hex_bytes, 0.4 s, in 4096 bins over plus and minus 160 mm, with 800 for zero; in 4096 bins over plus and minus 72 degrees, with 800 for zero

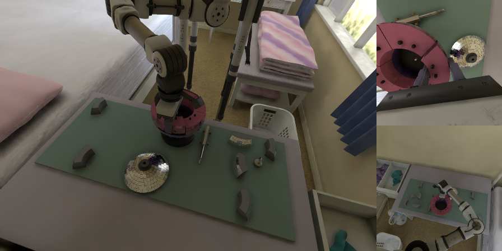R -26 443 379, 1 100 -1, -25 0 -97, 44. Base. Camera 604, 5 76 64, 100 -7 0

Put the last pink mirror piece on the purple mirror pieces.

7FE7E08097FF7F98009F7800800800
